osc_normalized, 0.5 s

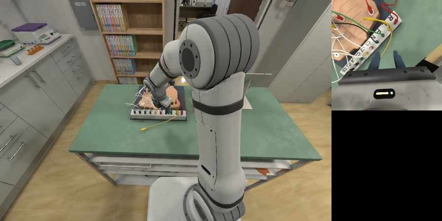R 499 151 143, 14 -21 -97, -68 -73 6, 38. Base. Head 0 48. Camera 2 150 690, 67 0 -74, 0 -100 0

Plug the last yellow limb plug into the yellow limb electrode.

[-0.050, 0.196, -0.029, 0.262, 0.313, -0.317, 0.31, 0.000, 0.000, 0.000, 0.000, 0.000]
